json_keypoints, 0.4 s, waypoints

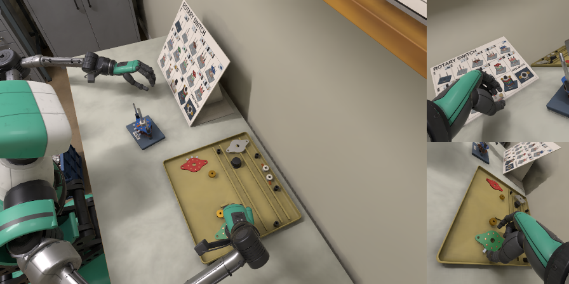R 597 -392 37, 1 0 -100, 33 94 0, 41, tips 16 8 124, 15 85 125, 6 44 74, -10 41 66, -21 39 59. L 569 224 78, 50 -43 -75, -75 22 -63, 20, tips 15 -30 124, 21 -64 125, 4 -65 125, -12 -65 122, -27 -67 109. Base. Camera 432 -577 806, 27 51 -82, 89 -45 2
{"right": {"points": [596.5, -391.8, 157.2, 587.1, -420.8, 37.2, 607.5, -363.1, 37.3], "thumb": [15.5, 8.2, 124.1], "index": [15.4, 85.1, 125.1], "middle": [6.4, 43.7, 74.1], "ring": [-9.9, 40.5, 65.8], "little": [-21.0, 38.8, 59.4]}, "left": {"points": [508.9, 275.5, 167.9, 554.5, 228.1, 65.6, 584.2, 219.5, 90.5], "thumb": [14.8, -29.5, 124.3], "index": [21.0, -63.9, 125.2], "middle": [4.1, -64.6, 124.9], "ring": [-12.4, -65.0, 121.7], "little": [-27.4, -67.1, 109.3]}, "base": [0.0, 0.0, 0.000]}

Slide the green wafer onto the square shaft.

{"right": {"points": [596.9, -392.5, 154.0, 587.6, -421.1, 34.0, 607.8, -364.2, 34.1], "thumb": [15.3, 9.1, 124.0], "index": [15.6, 85.4, 125.0], "middle": [6.7, 43.9, 74.0], "ring": [-9.9, 40.6, 65.3], "little": [-20.8, 38.8, 59.5]}, "left": {"points": [508.6, 275.5, 168.4, 554.1, 228.1, 66.0, 584.0, 219.4, 91.1], "thumb": [15.1, -30.3, 123.6], "index": [21.0, -64.0, 125.3], "middle": [4.1, -63.2, 123.9], "ring": [-12.5, -65.2, 121.7]}, "base": [0.2, -0.1, 0.000]}
